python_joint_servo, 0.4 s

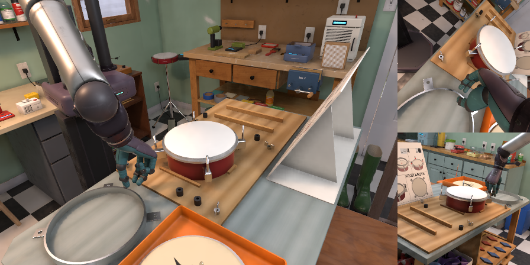R joints 29 50 19 80 3 60 -116, 554 -111 54, 5 -30 -95, -15 94 -30, 16, tips 15 31 124, 24 63 125, 6 62 125, -10 40 66, -21 39 60. Torso joints 754. Base. Camera 1039 -318 469, -64 58 -50, 69 72 -5
arm.servo_j([0.501, 0.868, 0.334, 1.396, 0.061, 1.047, -2.028])
arm.gripper.move(0.016)
arm.move_thumb(0.015, 0.031, 0.124)
arm.move_index(0.024, 0.063, 0.125)
arm.move_middle(0.006, 0.062, 0.125)
arm.move_ring(-0.010, 0.040, 0.066)
arm.move_little(-0.021, 0.039, 0.060)
torso.move(0.754)
base.move(0.000, 0.000, 0.000)

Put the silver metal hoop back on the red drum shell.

arm.servo_j([0.501, 0.919, 0.328, 1.393, 0.053, 1.002, -2.041])
arm.move_thumb(0.015, 0.031, 0.125)
arm.move_middle(0.006, 0.063, 0.125)
